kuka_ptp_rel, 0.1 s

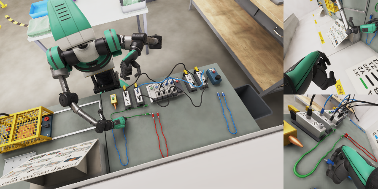R joints 76 6 -58 52 88 -79 -54, 566 60 3, -13 0 -99, -4 100 0, 2, tips 18 35 106, 18 58 107, 7 45 63, -10 43 56, -22 42 51. L joints 75 71 -20 119 94 -56 -71, 526 233 435, 97 0 -26, 0 100 0, 11, tips 17 -28 106, 17 -66 108, 6 -43 74, -10 -40 65, -21 -40 59. Torso joints 194. Base. Camera 908 199 992, -45 7 -89, 33 94 -9

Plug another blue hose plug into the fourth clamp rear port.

R: PTP_REL {A1 0.00, A2 -0.25, A3 -0.02, A4 -0.63, A5 0.05, A6 -0.17, A7 -0.69}
R: GRIP(0.0)
L: GRIP(11.8)
